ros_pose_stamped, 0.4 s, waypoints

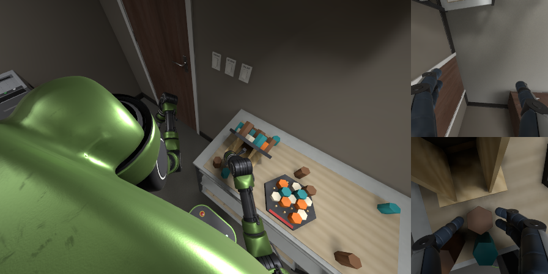R 438 109 93, 36 -9 -93, -25 -97 0, 56, tips 0 -37 145, 12 36 147, -12 36 147. L 389 622 87, 15 19 -97, -98 18 -11, 126, tips 0 75 145, 12 -74 147, -12 -74 147. Base. Camera 88 46 849, 43 34 -84, 62 -78 0
right_pose: {position: {x: 0.4376, y: 0.1087, z: 0.0928}, orientation: {x: 0.974, y: -0.121, z: 0.189, w: 0.025}}
right_gripper: {position: 0.0556}
right_thumb: {thumb_x: 0.0000, thumb_y: -0.0368, thumb_z: 0.1453}
right_index: {index_x: 0.0115, index_y: 0.0359, index_z: 0.1465}
right_middle: {middle_x: -0.0115, middle_y: 0.0360, middle_z: 0.1468}
left_pose: {position: {x: 0.3890, y: 0.6217, z: 0.0873}, orientation: {x: -0.640, y: 0.759, z: 0.024, w: 0.117}}
left_gripper: {position: 0.1261}
left_thumb: {thumb_x: 0.0000, thumb_y: 0.0752, thumb_z: 0.1454}
left_index: {index_x: 0.0115, index_y: -0.0741, index_z: 0.1465}
left_middle: {middle_x: -0.0115, middle_y: -0.0741, middle_z: 0.1465}
base: {forward: 0.0000, left: 0.0000, turn_left: 0.000}

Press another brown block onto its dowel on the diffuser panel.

right_pose: {position: {x: 0.4373, y: 0.1091, z: 0.0860}, orientation: {x: 0.974, y: -0.121, z: 0.189, w: 0.024}}
right_gripper: {position: 0.0558}
right_thumb: {thumb_x: 0.0000, thumb_y: -0.0364, thumb_z: 0.1451}
right_index: {index_x: 0.0115, index_y: 0.0364, index_z: 0.1466}
right_middle: {middle_x: -0.0115, middle_y: 0.0364, middle_z: 0.1469}
left_pose: {position: {x: 0.3890, y: 0.6218, z: 0.0872}, orientation: {x: -0.640, y: 0.759, z: 0.025, w: 0.117}}
base: {forward: -0.0001, left: 0.0000, turn_left: 0.000}
